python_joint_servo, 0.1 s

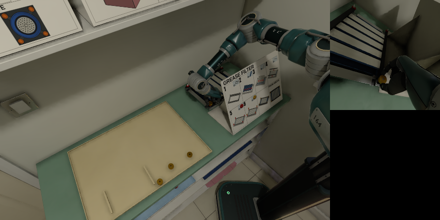R joints 65 73 -103 101 -99 93 10, 303 -412 910, 0 0 -100, -93 -37 0, 10, tips 8 29 125, 20 63 125, 6 45 70, -10 41 62, -21 41 56. Torso joints 842. Base. Camera 479 274 1649, 8 -65 -76, -100 -5 -7
arm.servo_j([1.141, 1.276, -1.796, 1.761, -1.727, 1.616, 0.174])
arm.gripper.move(0.010)
arm.move_thumb(0.008, 0.029, 0.125)
arm.move_index(0.020, 0.063, 0.125)
arm.move_middle(0.006, 0.045, 0.070)
arm.move_ring(-0.010, 0.041, 0.062)
arm.move_little(-0.021, 0.041, 0.056)
torso.move(0.842)
base.move(0.000, 0.000, 0.000)

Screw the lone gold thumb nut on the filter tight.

arm.servo_j([1.141, 1.277, -1.796, 1.760, -1.726, 1.616, 0.174])
arm.gripper.move(0.000)
arm.move_thumb(0.018, 0.040, 0.122)
arm.move_index(0.016, 0.055, 0.123)
arm.move_middle(0.006, 0.045, 0.069)
